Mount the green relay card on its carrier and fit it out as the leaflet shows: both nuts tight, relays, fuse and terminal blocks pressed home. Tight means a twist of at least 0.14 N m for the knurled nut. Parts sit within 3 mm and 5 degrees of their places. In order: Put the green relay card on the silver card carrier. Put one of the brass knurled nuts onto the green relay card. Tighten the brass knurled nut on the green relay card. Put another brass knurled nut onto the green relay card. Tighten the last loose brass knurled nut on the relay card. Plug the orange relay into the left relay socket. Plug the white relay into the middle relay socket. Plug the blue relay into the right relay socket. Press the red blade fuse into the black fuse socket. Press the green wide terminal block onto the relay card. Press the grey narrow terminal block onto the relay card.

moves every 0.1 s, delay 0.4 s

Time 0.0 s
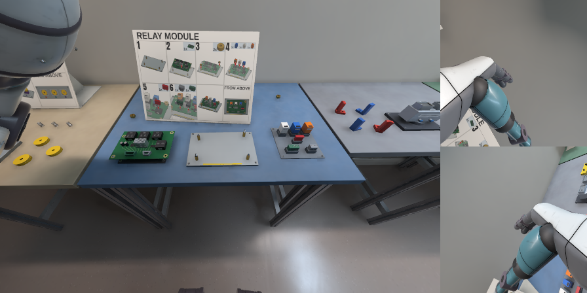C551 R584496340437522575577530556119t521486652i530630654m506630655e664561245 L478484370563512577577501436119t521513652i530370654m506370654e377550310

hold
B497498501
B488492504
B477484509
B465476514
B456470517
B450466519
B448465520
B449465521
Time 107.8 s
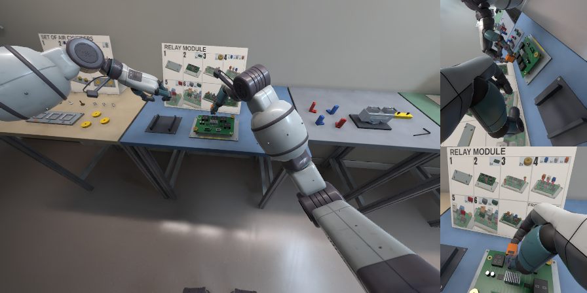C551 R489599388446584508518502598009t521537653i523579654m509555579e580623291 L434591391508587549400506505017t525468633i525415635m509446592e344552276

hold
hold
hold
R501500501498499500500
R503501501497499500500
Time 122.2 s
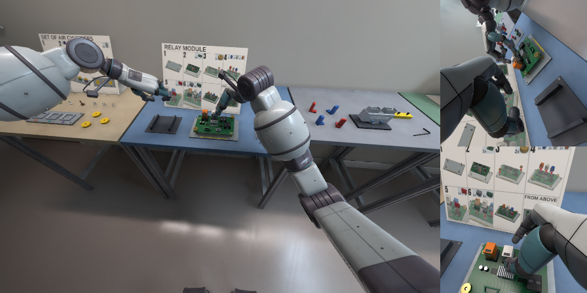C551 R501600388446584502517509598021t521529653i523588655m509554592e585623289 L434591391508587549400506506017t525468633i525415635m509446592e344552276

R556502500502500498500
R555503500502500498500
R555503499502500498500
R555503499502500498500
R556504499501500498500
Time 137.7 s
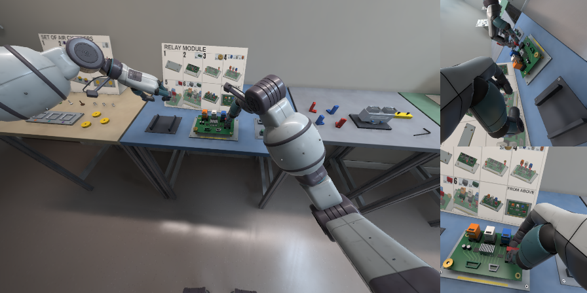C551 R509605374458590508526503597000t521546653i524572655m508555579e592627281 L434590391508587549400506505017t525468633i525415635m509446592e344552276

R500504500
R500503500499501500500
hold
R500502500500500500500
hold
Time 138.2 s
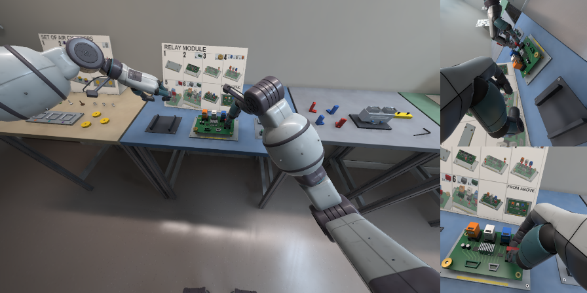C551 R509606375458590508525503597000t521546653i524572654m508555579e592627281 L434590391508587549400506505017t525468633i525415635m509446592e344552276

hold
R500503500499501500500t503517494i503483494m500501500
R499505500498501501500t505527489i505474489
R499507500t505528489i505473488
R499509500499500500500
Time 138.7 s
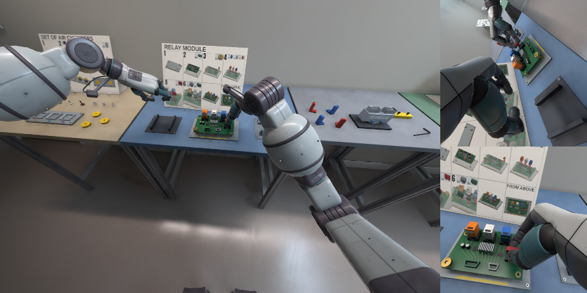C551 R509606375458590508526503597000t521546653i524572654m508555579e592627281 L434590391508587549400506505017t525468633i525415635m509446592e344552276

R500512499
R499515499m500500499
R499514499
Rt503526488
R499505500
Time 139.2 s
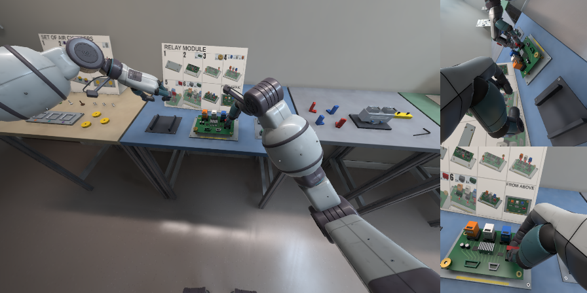C551 R509608375457590508527504596000t522548652i524570654m509556579e592628280 L434590391508586550400506505017t525468633i525415635m509446592e344552276

R499501500
R499499500e502496503
R499497499
hold
hold
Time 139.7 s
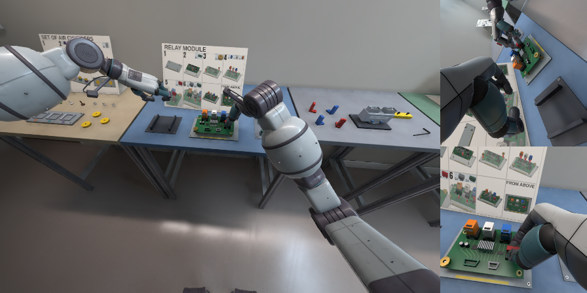C551 R509609375457590508527505596000t521548652i524570654m509556578e591628279 L434590391508587549400506505017t525468633i525415635m509446592e344552276

hold
R500499500t504520493i504480492
R500501500500500500500t501507498i501493498
R500501500t500499500i500501500
hold
Ri500501500
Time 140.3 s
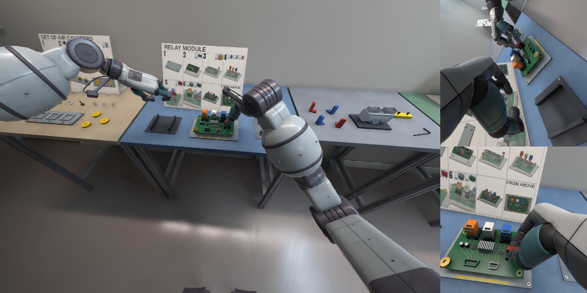C551 R509609374458590507527505596000t520548652i524571654m509556578e592628280 L434591391508587549400506505017t525468633i525415635m509446592e344552276

Rt500500499
R500501500t500498500i499502500
Rt500497500i499504500
Rt500497500
Rt500498500i499504500
hold
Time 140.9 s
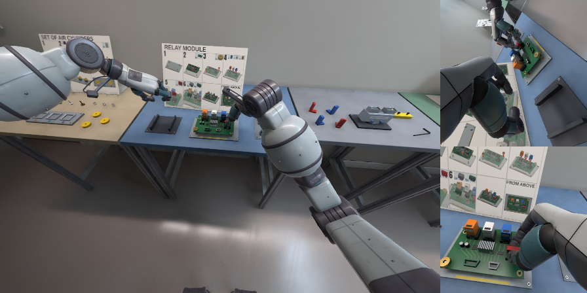C551 R509609375458590507527505596000t520545652i524573654m509556578e592628280 L434591391508587549400506505017t525468633i525415635m509446592e344552276

R502497500t501495500i499507500m500498503
R505491500t501494501i499507500m500499505
R511482498t501494501i500503500m500499510
R517476497i500500501
R529476496501500501500m500500505
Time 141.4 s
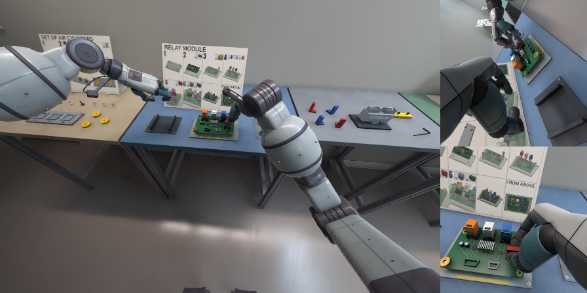C551 R509609375458590507527505596004t520542652i523578654m509555579e592628280 L434591391508587549400506505017t525468633i525415635m509446592e344552276

R541483494501499502500m500500503
R551493492502498503500t500499500m500500503
R554499492502497504500
R555504492502497504500m500500503
R555505492502498504500e539500461
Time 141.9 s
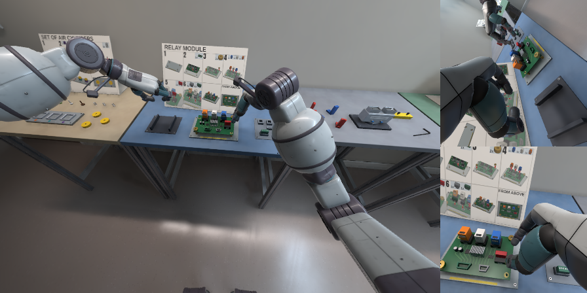C551 R524599372456590508526504596011t521536653i523581655m509554589e599625279 L434591391508587549400506505017t525468633i525415635m509446592e344552276

R551507492502498503500
R546508493502498503500
R535511495
R521514497501499502500
R509512498
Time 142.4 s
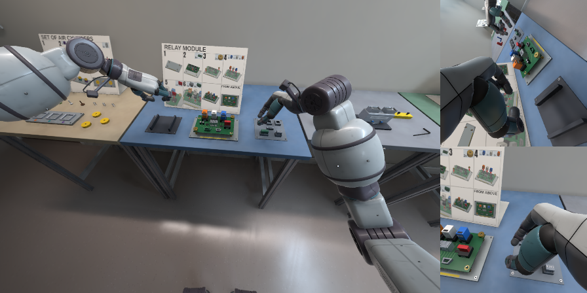C551 R548600369451587510522502597011t521535653i523581655m509554593e618625261 L434590391508587549400506506017t525468633i525415635m509446592e344552276

R503507499
hold
hold
R495508501
R491516502
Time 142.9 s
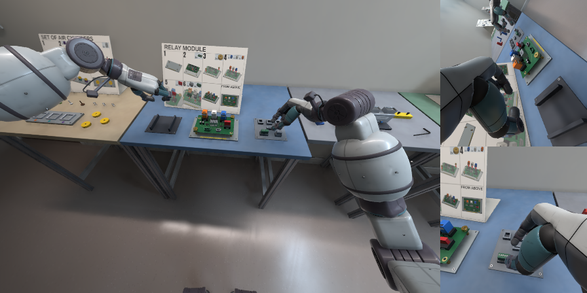C551 R558605367448585510520501598011t521535653i523581655m509554593e623626251 L434590391508587549400506505017t525468633i525415635m509446592e344552276

R488522503
R488521503
R489518502
R492513501
R496507501
hold
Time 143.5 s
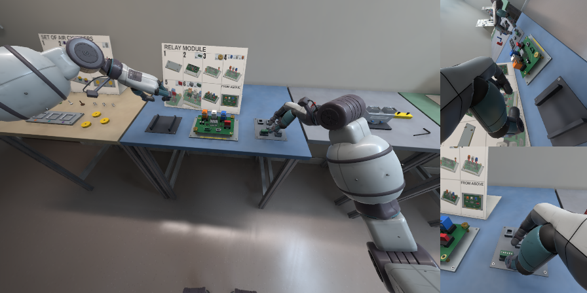C551 R555612368448585510520501598011t521535653i523581655m509554593e620629249 L434590391508587549400506505017t525468633i525415635m509446592e344552276

hold
hold
Rt500503500i500496500
Rt500504500i500494500
Rt500504500
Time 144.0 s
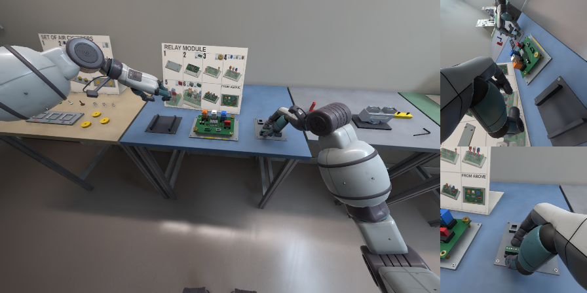C551 R552616368448585510521501598011t521535653i523581655m509554593e618631248 L434590391508587549400506505017t525468633i525415635m509446592e344552276

Rt500504500i501494500
Rt500504500i501494500
Ri501494500
Rt500504500i500499499
Rt500502499i500495498
Rt501506498i501491497m500500497
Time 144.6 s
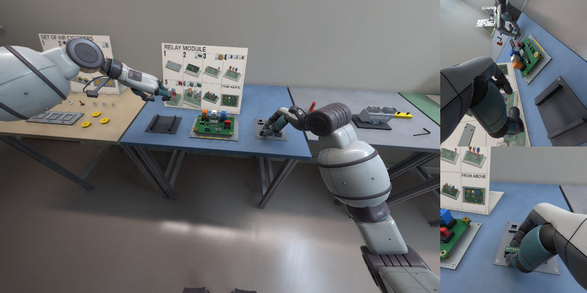C551 R552616368448585510521501598002t521541653i524573656m509554593e618631248 L434590391508587549400506505017t525468633i525415635m509446592e344552276

Rt501510497i502486496m500499496
R500496500t501511497
R500490499m500500496
R500481499m500500496
R499472500m500500496
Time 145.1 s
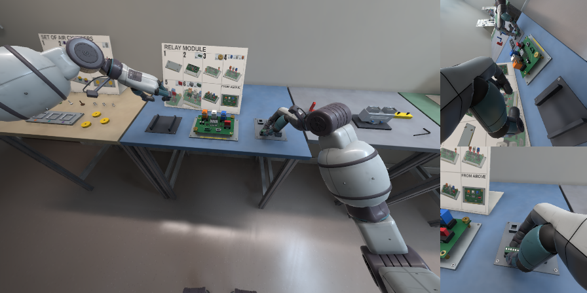C551 R552616368448585510521501598001t521542653i524571655m509554590e618631248 L434590391508587549400506505017t525468633i525415635m509446592e344552276

R490469501m500500496
R474472501
R457481501i502489496m500500496
R447491501
R443498501m500501497
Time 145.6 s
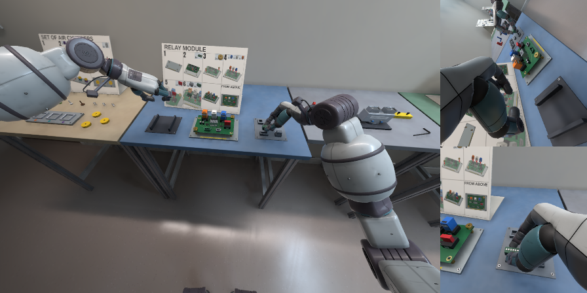C551 R549605369448585510521501598000t521541653i524571655m509554584e619628255 L434590391508587550400506505017t525468633i525415635m509446592e344552276

R442500501
R442500501
R442501501t502511497m500501498
R442501501
R442500501
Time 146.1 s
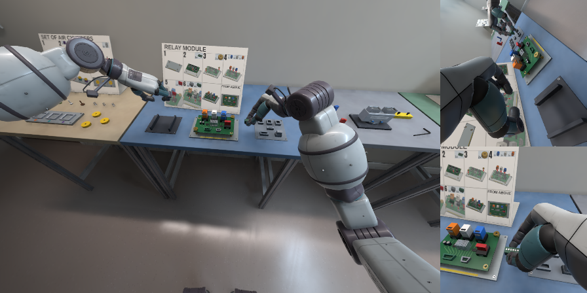C551 R525601369448585510521501598001t521541653i524571655m509554580e604629268 L434590391508587549400506505017t525468633i525415635m509446592e344552276

R446502500
R453506500e468502512
R466511500e479503505
R482514500500500501500e490504497
R494513500
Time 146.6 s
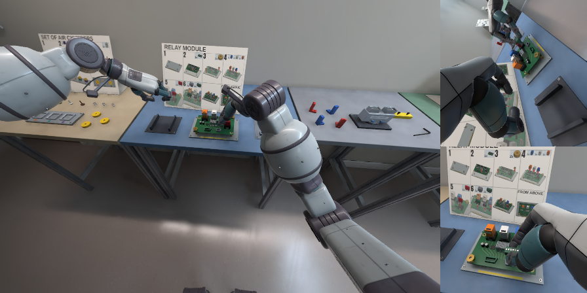C551 R494602369448585510521501598001t521541653i524571655m509555578e584632279 L434590391508587549400506505017t525468633i525415635m509446592e344552276

hold
R500502500
hold
hold
R501501501497501501500
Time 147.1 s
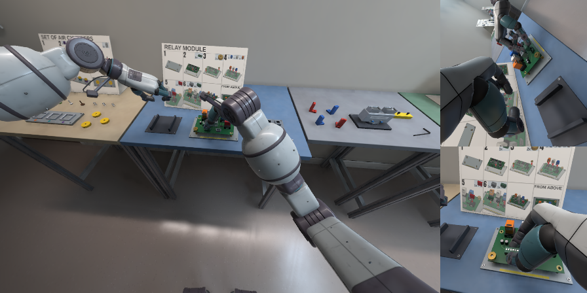C551 R487607369448585510520501598001t521541653i524570655m509555578e578634279 L434590391508587549400506505017t525468633i525415635m509446592e344552276

R502503502495501502500
R502503502495500502500
R501503501
R500503500
R500503499
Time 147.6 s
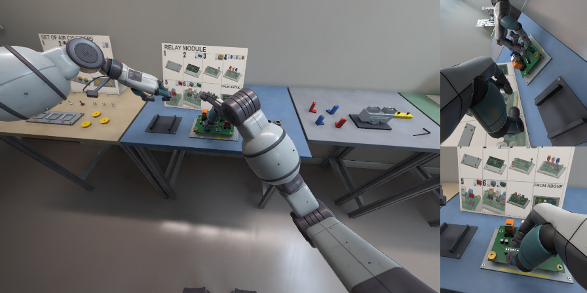C551 R487607370447584507521505598001t521541653i524570655m509555578e577633279 L434590391508587549400506505017t525468633i525415635m509446592e344552276

R500503500
R501503500
hold
R500502500
hold
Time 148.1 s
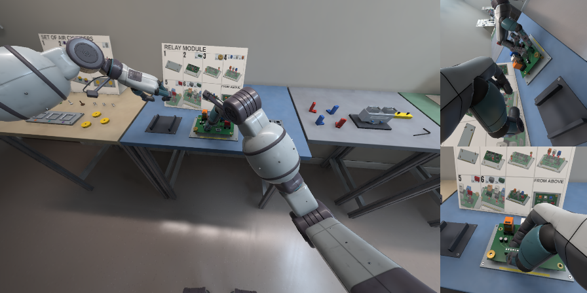C551 R487609370446584505521507598001t522541653i525570655m509555578e577634279 L434590391508587549400506505017t525468633i525415635m509446592e344552276

hold
hold
R501502500501500500500t502520494i503482494m500500502
R502504500502499500500t504529488i505473488
R502505500t504530488i505472488m500500501
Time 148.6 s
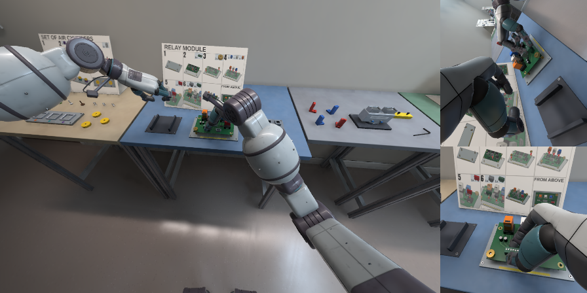C551 R487610370446584505521507598001t522541653i525570655m509555578e577634278 L434590391508587549400506505017t525468633i525415635m509446592e344552276

R501505500i505471487
R501509500
R501513500m500500499
R500513501
R500511501t501528489i504470486
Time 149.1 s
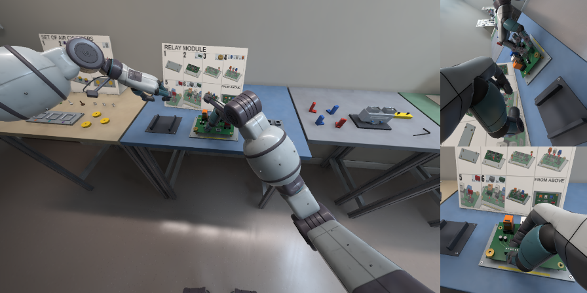C551 R487611370446584507520505598000t522543653i525570655m509555580e578635277 L434590391508586550400506505017t525468633i525415635m509446592e344552276

R500507501
R500502501
R500499501
R500498501
R501497501
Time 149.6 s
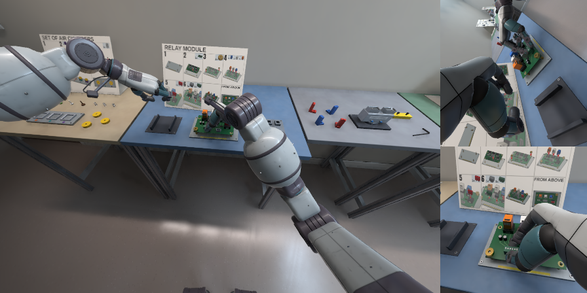C551 R488611370446584507520505598000t523543653i526570655m509555579e579635276 L434590391508586550400506505017t525468633i525415635m509446592e344552276

R501498501
hold
hold
R500500500t502515495i502484494
R500502500t500499500i500499500
Ri500501500
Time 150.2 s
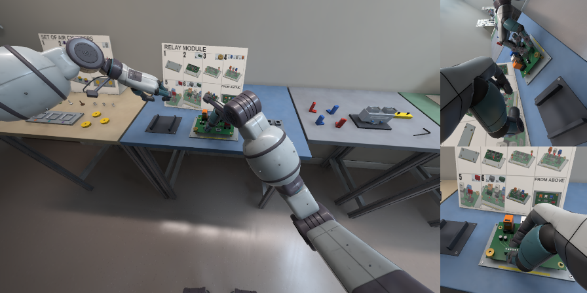C551 R487611370446584506520506598000t522543653i525570655m509555579e578635277 L434590391508587549400506505017t525468633i525415635m509446592e344552276

hold
Rt500500499i500501500
Rt500499500i500502500
R500502501499500499500t500495500i499506500m500500501
Rt500493500i499511499m500500502
Rt500495500i498513499m500499509
Rt500499500i498514500m500499506
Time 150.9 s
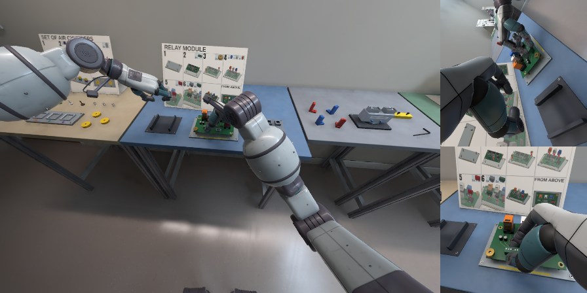C551 R487611370446584507520505598003t522540653i525571655m509555579e578635277 L434590391508587550400506505017t525468633i525415635m509446592e344552276

Ri497514501m500497506
R504500503i497514502m500501505
R508495502i497515503
R514487502i497515503m500502505e509493506
R520479501i497513503e512490509
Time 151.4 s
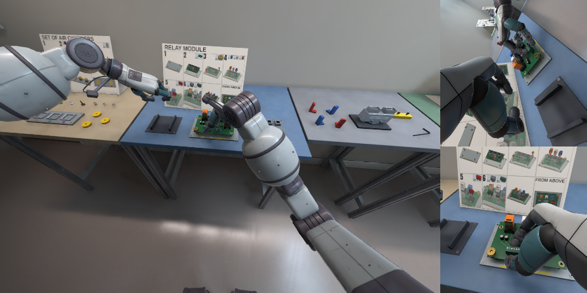C551 R487610369447584507520505598009t522535653i525575652m509554586e578635277 L434590391508586550400506505017t525468633i525415635m509446592e344552276

R529475500500501499500i497512502e517488510
R539476498500500497500i499501501m500499501
R549483497499500494500i501492500
R554491498499500492500i501490499
R556500498499500491500
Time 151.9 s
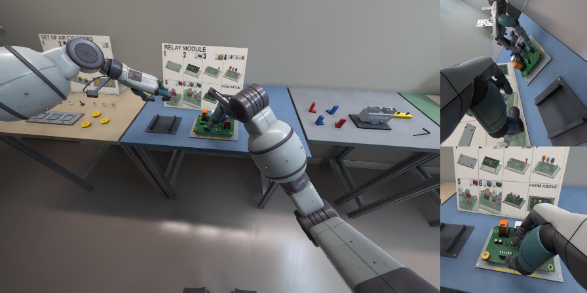C551 R494603369447585507520505598016t522535653i522590656m509555593e582631280 L434591391508587549400506506017t525468633i525415635m509446592e344552276

R556503498500499491500
R556502498500499491500i500499500
R556502498500500491500e541485485
R556502498500500491500
R556502498500500491500
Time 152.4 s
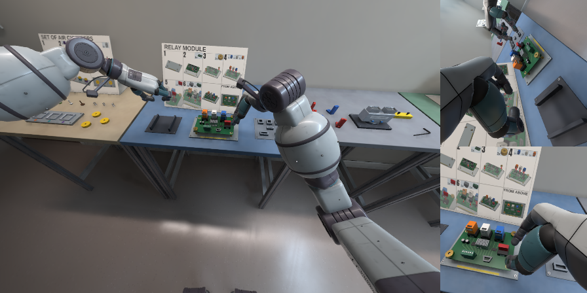C551 R521599368458591506521503598012t522535653i523582655m509554593e600626277 L434590391508587549400506506017t525468633i525415635m509446592e344552276

R556503498499500491500
R556503498499500491500
R550509499500500492500
R541519499500500493500
R526527499500500495500
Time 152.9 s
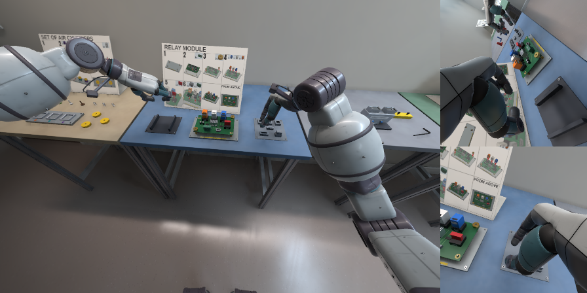C551 R553601367474597506520499598011t522536653i523581655m509554593e620619268 L434590391508587550400506506017t525468633i525415635m509446592e344552276

R510530500
R499527501
R496521502
R498513501
R499506501
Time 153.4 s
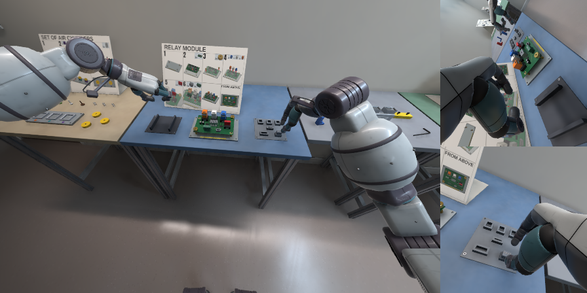C551 R568610366483598506520498598011t522536653i523581655m509554593e630617256 L434590391508587550400506505017t525468633i525415635m509446592e344552276

hold
hold
hold
R498499500500500499500
R497498500
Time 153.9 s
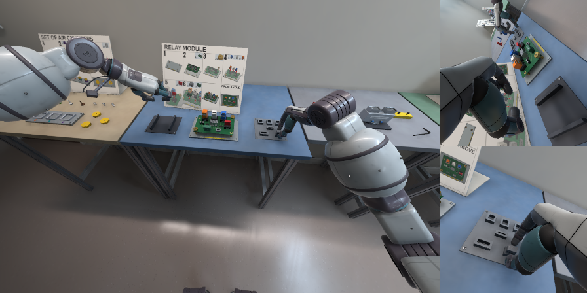C551 R567617367483598506520497598011t522536653i523581655m509554593e629619254 L434590391508587549400506505017t525468633i525415635m509446592e344552276

hold
hold
hold
Rt500502501i501496500
Rt500503501i501494500
Rt500504500
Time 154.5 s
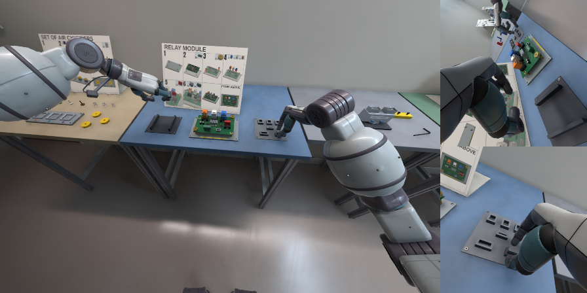C551 R567616367484598506520497598011t522536653i523581655m509554593e629619255 L434590391508587549400506505017t525468633i525415635m509446592e344552276

Rt500506500i501494500
Rt499506500i500495500
Ri500494500
Rt500501500i500498500
Rt501504498i501494498m500500499
Rt501509497i502490496m500500496
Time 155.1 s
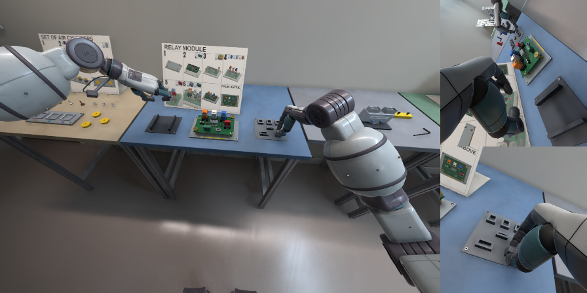C551 R567616367484598506520497598002t522541654i524574655m509554593e629619255 L434590391508587549400506505017t525468633i525415635m509446592e344552276

Rt501512496i502487495
R500497499i502488496m500500496
R500491499m500500496
R500483500m500500496
R500476500m500500496
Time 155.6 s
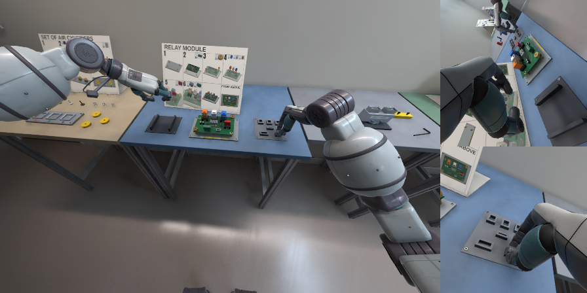C551 R567616367484598506520497598000t522543653i524572655m509554590e629619255 L434590391508587549400506505017t525468633i525415635m509446592e344552276

R493471500e500489518
R482469500m500500496
R467476500
R455489501m500500496
R448497501
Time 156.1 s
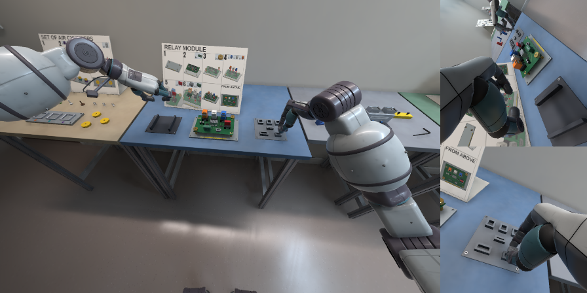C551 R565606367484598506520497598000t521543653i524572655m509554584e629616260 L434591391508587550400506505017t525468633i525415635m509446592e344552276

R446500501m500501498
R446500500
R447501500
R446500500e464503526
R446500501e463501525
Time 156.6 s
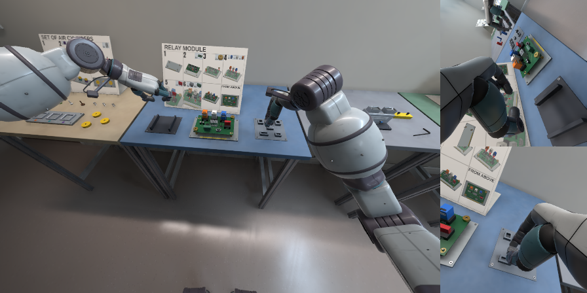C551 R544601367484598506520497598000t521543653i524572655m509555580e616617275 L434591391508587549400506505017t525468633i525415635m509446592e344552276

R446500501e461501524
R447500501e460501521
R452503500e463501517
R459507500e470502511
R471512500
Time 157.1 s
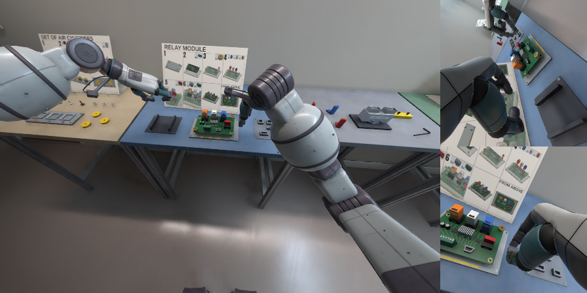C551 R517601367484599506520497598000t521543653i524572655m509555579e596619288 L434590391508587549400506505017t525468633i525415635m509446592e344552276

R485514500
R495512500
hold
hold
hold
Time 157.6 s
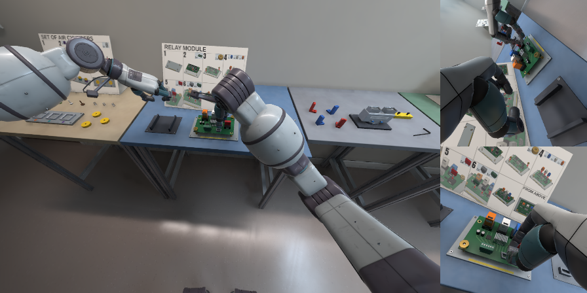C551 R499606367484599506520497598000t521543653i524572655m509555579e584620292 L434590391508587549400506505017t525468633i525415635m509446592e344552276

hold
R500502501498501501500
R499503502497501502500
R499503502497501502500
R500503501
R500503500
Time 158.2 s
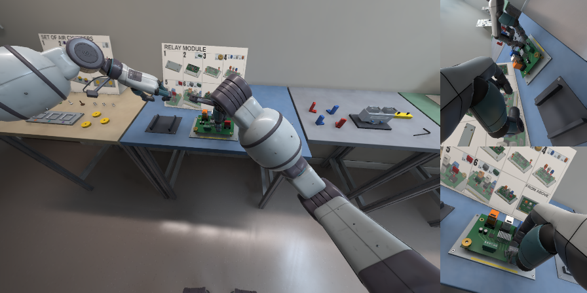C551 R499607367484598506520497598000t521543653i524572655m509555579e583621291 L434590391508587549400506505017t525468633i525415635m509446592e344552276

R500503500
R500503500
R500504500
hold
hold
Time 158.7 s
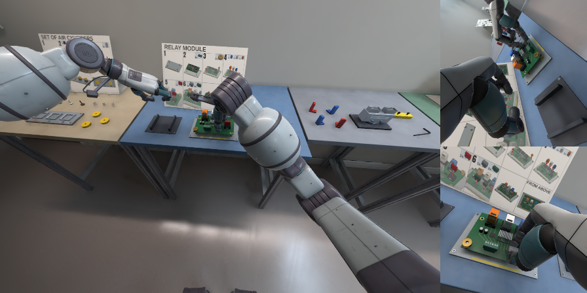C551 R498608368482598503522501598000t521543653i524572655m509555579e582622291 L434590391508587549400506505017t525468633i525415635m509446592e344552276

hold
hold
R501502499500500501500t502514496i502485495
R501504500501501502500t503523492i504476491m500500501
R501506500t504529489i505471487
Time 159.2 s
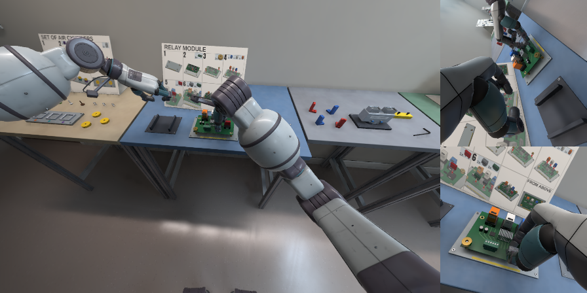C551 R498609368482598503522501598000t521543653i524572655m509555579e582623290 L434590391508587549400506505017t525468633i525415635m509446592e344552276

R500506500i505470487m500501500
R500511500t504529488i505471487
R499515500m500500499
R499515500m500500499
R499513500
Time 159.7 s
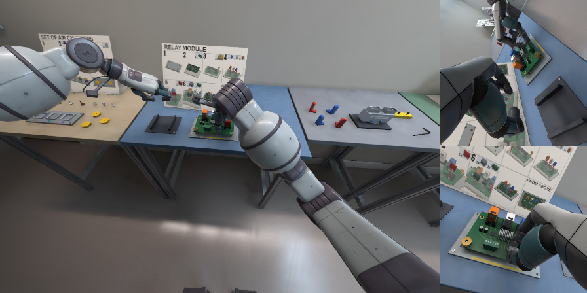C551 R499610368480598504522500597000t522544653i527571655m509555580e583624289 L434590391508586550400506505017t525468633i525415635m509446592e344552276

R500508501
R499503501
R499499501
R499497500
R500497500
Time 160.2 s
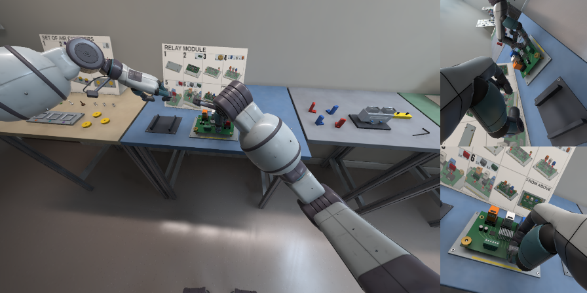C551 R499611368480598505523499597000t522545652i526572655m509556579e583625289 L434590391508586550400506505017t525468633i525415635m509446592e344552277

hold
hold
R500500500t502515495i502484494e503497501
R500501500t501500500i500499500
R500502499t500499500i500501500
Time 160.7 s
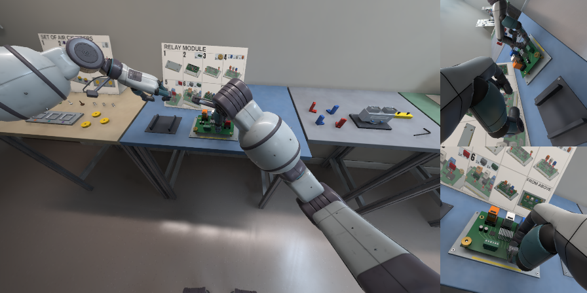C551 R498610368480598504523501597000t521544652i525572655m509556579e583624289 L434590391508587549400506505017t525468633i525415635m509446592e344552276

R500502499
Rt500499500i500500499
Ri500500499
Rt500495500i499504500m500500501
Rt500493500i498507500m500499506
Rt500495500i498507500m500498509
